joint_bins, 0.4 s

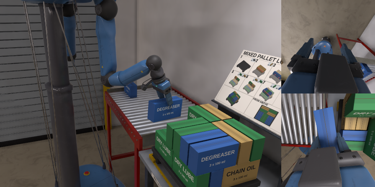R joints 79 -5 126 22 -111 -60, 219 -520 228, 37 -6 -93, -17 -99 0, 55. L joints 69 21 89 0 -109 1, 251 658 192, 0 0 -100, 94 -34 0, 94. Torso joints 827. Base. Camera -655 -1288 687, 63 70 -34, 74 -67 1

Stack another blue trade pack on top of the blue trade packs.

157 133 125 122 156 114 122 128 128 128 128 128 128 255 128 128 128 128
